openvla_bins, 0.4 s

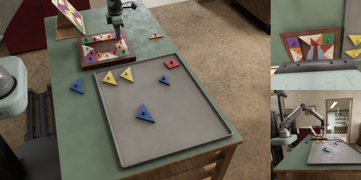R -85 -271 1267, 5 70 71, 24 68 -69, 11. Base. Camera 800, -5 -70 -71

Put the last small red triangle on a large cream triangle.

128 128 128 128 128 128 0 128 178 128
